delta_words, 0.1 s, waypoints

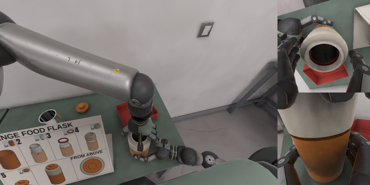R 4 594 205, -96 8 27, 27 0 96, 94, tips 0 -59 145, 23 52 147, 0 53 147, -23 53 147. L 4 497 203, 0 100 0, -100 0 7, 119, tips 0 70 145, 23 -67 147, 0 -67 146, -23 -68 147. Base. Camera 657, 0 73 68, 100 0 0

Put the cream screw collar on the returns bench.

R up 1 ccw 5 close 14t500535499i500483500m500481500r500482500 L near 2 cw 42 open 1t500500500i500500500m500500500r500500500 B501500499
